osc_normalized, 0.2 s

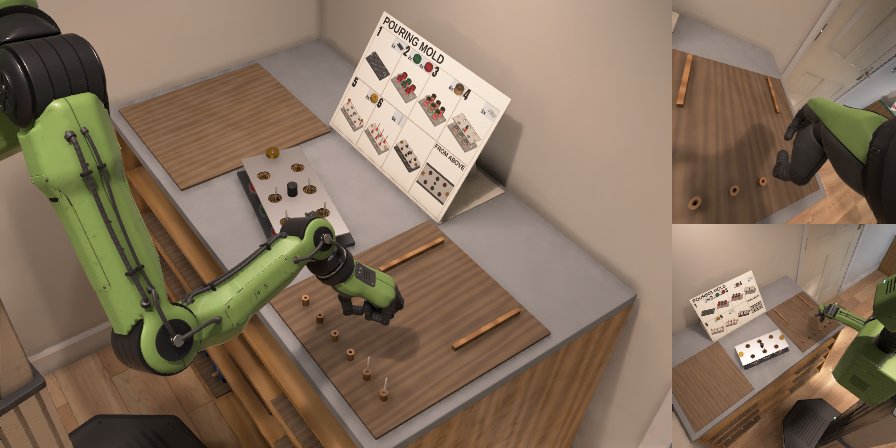R 402 -405 107, 0 0 -100, 66 -75 0, 9, tips 17 30 107, 17 64 108, 6 43 74, -10 41 66. Base. Camera -229 -940 1120, 51 51 -69, 71 -70 1

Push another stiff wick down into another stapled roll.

[0.000, 0.000, 0.000, 0.000, 0.000, 0.000, 0.81, 0.000, 0.000, 0.000, 0.000, 0.000, 0.000, 0.000, 0.000, 0.000, 0.000, 0.000, 0.000, 0.000, 0.000, -0.117]
